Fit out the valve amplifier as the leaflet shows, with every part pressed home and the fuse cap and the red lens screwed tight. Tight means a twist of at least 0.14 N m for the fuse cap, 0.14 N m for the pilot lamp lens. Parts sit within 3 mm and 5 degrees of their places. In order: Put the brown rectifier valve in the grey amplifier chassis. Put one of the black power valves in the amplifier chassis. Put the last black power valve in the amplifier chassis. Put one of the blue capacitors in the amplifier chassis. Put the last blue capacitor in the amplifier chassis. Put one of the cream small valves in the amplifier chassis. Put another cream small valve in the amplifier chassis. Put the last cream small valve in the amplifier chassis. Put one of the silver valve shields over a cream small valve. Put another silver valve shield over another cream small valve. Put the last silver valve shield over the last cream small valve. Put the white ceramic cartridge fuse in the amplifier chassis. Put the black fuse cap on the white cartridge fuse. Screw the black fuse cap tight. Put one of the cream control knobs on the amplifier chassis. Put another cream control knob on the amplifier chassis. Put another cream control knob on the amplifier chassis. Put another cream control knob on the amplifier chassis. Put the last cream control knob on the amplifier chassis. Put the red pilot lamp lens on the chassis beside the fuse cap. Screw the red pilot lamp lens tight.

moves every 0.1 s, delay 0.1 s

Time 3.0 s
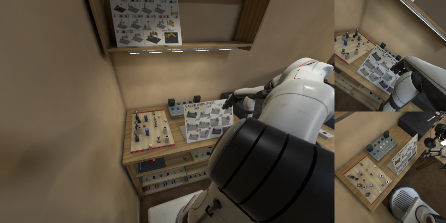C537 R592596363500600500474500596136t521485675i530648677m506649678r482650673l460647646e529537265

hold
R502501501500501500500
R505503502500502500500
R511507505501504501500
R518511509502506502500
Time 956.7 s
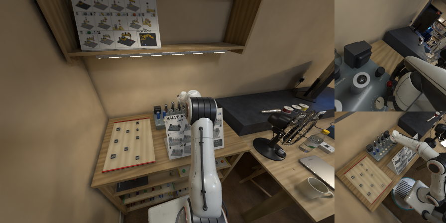C538 R555668444497600504593501536009t522544654i525583656m509564589r486561580l469560572e527562330

R500501499500506500500
R499500499500509500500
R499501499500511500500
R499501498500512500500
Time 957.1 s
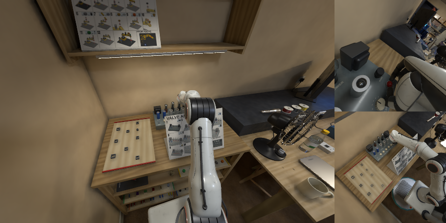C538 R555668444497600504596502528008t519544654i526583656m509564589r486561580l469560572e526563331

R499501498499512499500
R500499500500496500500t509514495r500501499
hold
hold
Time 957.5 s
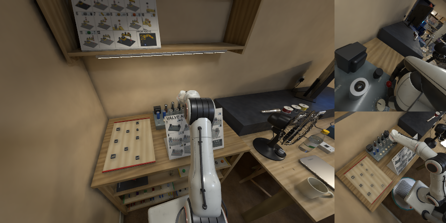C538 R555668444496600505596503526008t520544655i526582656m509564589r486561580l469560572e526564332

hold
hold
R500499499500500500500t503508497i501494497
Rt500499500i500499500
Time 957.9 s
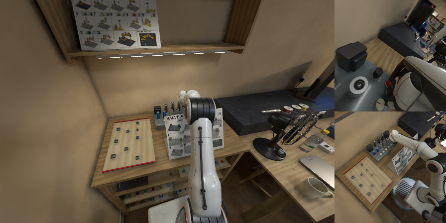C538 R557670443496600504596502526008t521544655i526582656m509564589r486561579l469560572e529565331

Ri500501500
Rt500498500i500502500
Rt500498500i500502500
Rt500497500i499503500
Rt502494501i499508500m500499506r500498505l501497503
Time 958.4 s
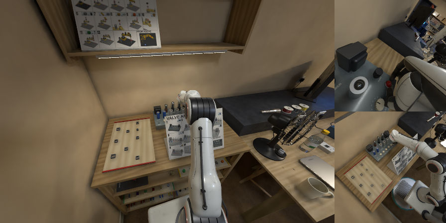C538 R555668443496600504597503526010t521542655i526584656m509564589r486561579l469560572e527563331

Rt503494501i499507500m500499508l500498504
Rt504495500m500500508r500497510l501497508
Rt505497500m499500508r500499506l500499505
Rm499499507r500500505
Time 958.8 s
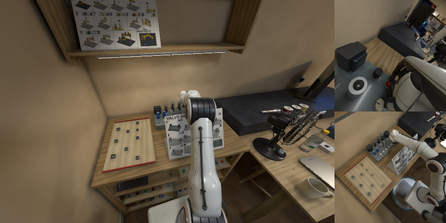C538 R556668443496600504597503526016t521540655i524592656m509563596r486559584l469557576e527563331

Rm500500503r500500503l500500502
Rt504497501m500500503r500500503l501500502
Rt505497501r500500503l501500502
Rr500499502l500500502
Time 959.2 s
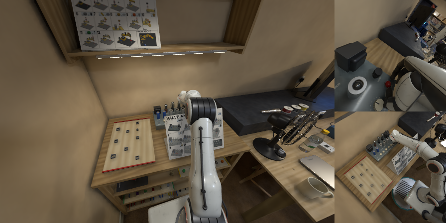C538 R556668443496600504596503527017t523539654i524592656m509563603r486558591l469556581e527563331

Rm500500501l500500502
Rt505497501
Rl501499501
Rm500500501
hold
hold
hold
Rt505497501
hold
R497498501t506497502
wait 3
R497499503500500499500
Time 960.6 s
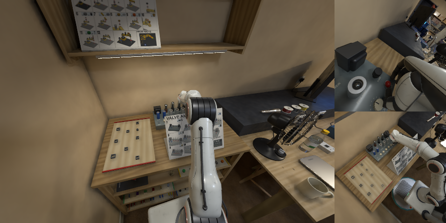C538 R556668443496600505596503527016t524539655i524592656m509562605r486557594l470555584e527563331

R497498504t506497500
R500499499500501500500
hold
hold
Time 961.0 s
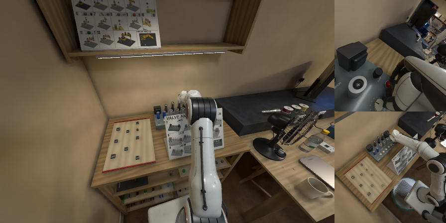C538 R556668443495600505596503529017t524539655i524592656m509562605r486557594l470555584e527562331

hold
Rt504498500
R498498500500502499500
R498499500500509499500
R498499500500517500500
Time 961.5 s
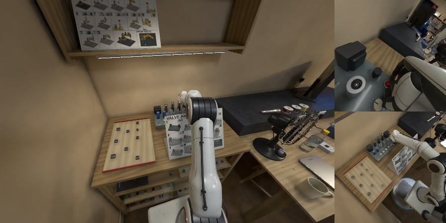C538 R556668443495600505596503528017t525538655i524592656m509562605r486557594l470555584e527562330

R497499501500520500500t504499500
R497499502499521499500t507499500
R497499504499522499500
R497501504499521499500t512498501
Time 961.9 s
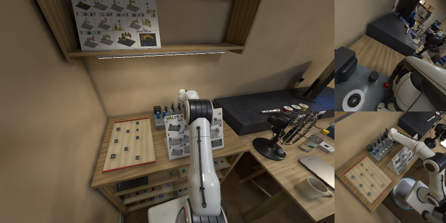C538 R558669442496600506600504505016t518540654i524592656m509562605r486557594l470555584e529568334

R497504504499514498500t514497501
R498505502498507498500t510500500
hold
R500502498
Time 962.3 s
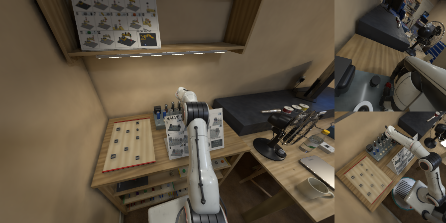C538 R556668444496600507599505485018t532538655i524592656m509562605r486557594l470555584e525573339

Rt495501500i500497500
Rt492501500i500495500
Rt492501500
Ri501495500
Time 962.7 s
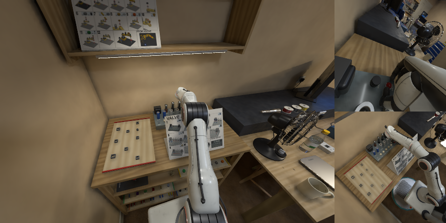C538 R557668443497600506599504484016t531538655i525589657m509562605r486557594l470555584e527574339

R500501497t493501500i500495500
R500501498i501495500
R500501499500500500500i500495500
Ri501495500
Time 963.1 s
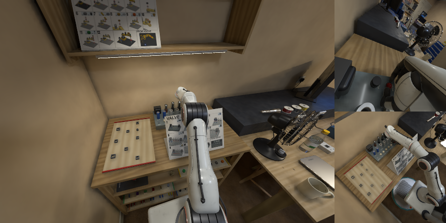C538 R556667444497600506598504483014t529538655i525584657m509562605r486557594l470555584e525575340

R500501498500500500500i501495500
R500501498t496501500i501495500
R500501499499500500500i500498500
R500501499t497508499i500497498m500500499r500500499l500500499
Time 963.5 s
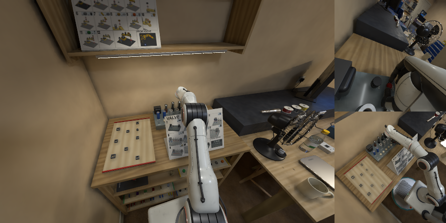C538 R556668444497600506598504481011t527538655i526580657m509562605r486557594l470555584e525575341

Rm500500497r500501497l500501498
Rt499509499i501495498m500500496l500501497
Ri501495498r500501497
R501502499500500500500m500500498
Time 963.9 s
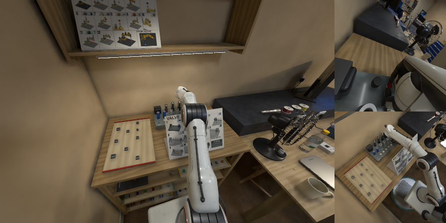C538 R556667445497600505598504481010t526540655i526580657m509562602r486558591l470556582e525576341

R501502499
hold
R501501499
hold
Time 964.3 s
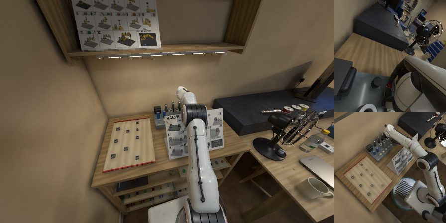C538 R556667445496600506598505481010t526540656i526580658m509562601r486558590l470556581e525576341

R500501499
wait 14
R500499499t499503499i500497499
Rt500499500i500499500
Ri500501500
Rt500498500i500502500
Rt500498500i500503500
Rt500497500i500503500
Rt499493501i499510499m500500502r500500502l500500501
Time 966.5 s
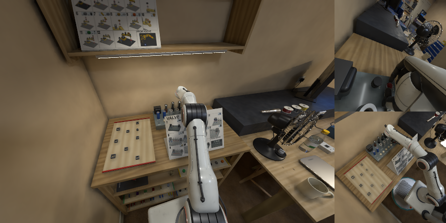C538 R557667444497600505598504481012t525539656i526582658m509562601r486558590l470556581e527576340

Rt498494501m500500503l500500502
Rt498497500r500500503
Rt498500498m500500503r500499502l500500502
Rt498501498r500499502l500499502
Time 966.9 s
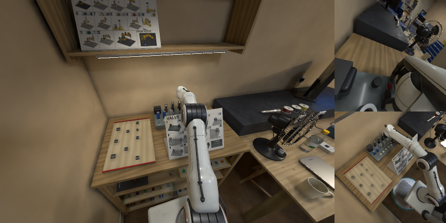C538 R555667445496600505598504481023t524533656i525592657m509562604r486558592l470556583e525577341

Rt498502498
Ri499499499
Rt498502499
hold
Rt499502500
hold
hold
Rt499502500
hold
hold
Rt499502500
R500499499
hold
Rt499502500
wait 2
R500499499500496500500t500501500
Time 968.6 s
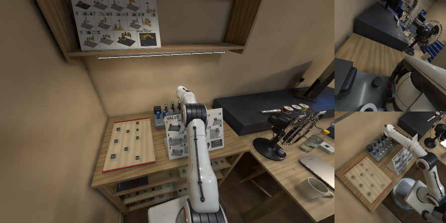C538 R555667445496600505598505481019t523537655i524592656m509562605r486557594l469555585e525577341

R500499499500490500500
R501499499501485500500
R500499499501484500500
R500500499501483499500t498501500
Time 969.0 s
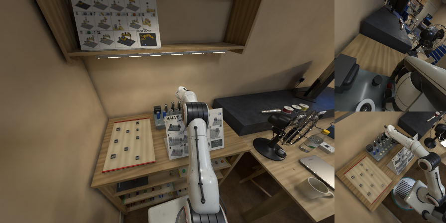C538 R555667445495600505600505493018t525537655i524592656m509562605r486557594l469555585e526573339

R500500499500483499500
R500499499500502500500
Rt498500500
Rt500499500
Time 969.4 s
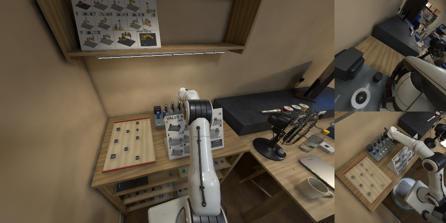C538 R555666445494600504600505507017t523539654i524592656m509562605r486557594l469555585e526569336

hold
Rt501498500
Rt501495500i500503500
R500499499500502500500t502488508i499509500
R499499499500504500500t500487511i499509501
